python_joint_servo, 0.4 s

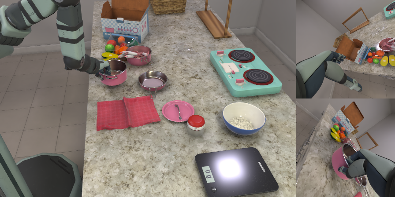R joints 150 50 -56 136 -53 14 -93, 333 -373 79, 20 5 -98, 96 21 21, 0, tips 14 31 104, 18 43 106, 3 40 103, -10 39 103. L joints 157 -12 62 70 67 -40 -8, 473 -75 446, 0 0 -100, -100 0 0, 81, tips 13 10 103, 18 -89 104, 3 -89 105, -11 -90 102. Torso joints 837. Camera -316 -1137 741, 61 49 -63, 61 -79 -3
right.servo_j([2.621, 0.869, -0.971, 2.374, -0.917, 0.247, -1.629])
right.gripper.move(0.000)
right.move_thumb(0.014, 0.031, 0.104)
right.move_index(0.018, 0.043, 0.106)
right.move_middle(0.003, 0.040, 0.103)
right.move_ring(-0.010, 0.039, 0.103)
left.servo_j([2.748, -0.211, 1.079, 1.215, 1.175, -0.691, -0.136])
left.gripper.move(0.081)
left.move_thumb(0.013, 0.010, 0.103)
left.move_index(0.018, -0.089, 0.104)
left.move_middle(0.003, -0.089, 0.105)
left.move_ring(-0.011, -0.090, 0.102)
torso.move(0.837)

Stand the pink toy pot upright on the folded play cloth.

right.servo_j([2.624, 0.910, -1.307, 2.216, -1.164, 0.044, -1.593])
right.move_thumb(0.015, 0.063, 0.085)
right.move_index(0.015, 0.017, 0.092)
right.move_middle(0.004, 0.034, 0.100)
right.move_ring(-0.009, 0.034, 0.099)
left.servo_j([2.748, -0.211, 1.077, 1.212, 1.175, -0.693, -0.138])
